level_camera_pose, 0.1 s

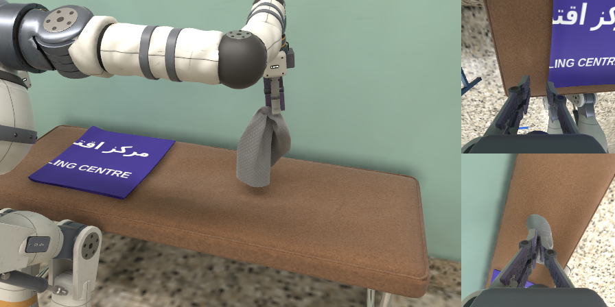R 103 420 944, 11 99 9, 4 9 -100, 4. L -580 526 1087, 7 99 -11, 95 -10 -30, 30. Camera 664, 0 50 86, 100 1 0
R526605486511599509504509400004 L355632522507599489595490470030

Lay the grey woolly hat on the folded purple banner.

R513604494510599510503510401000
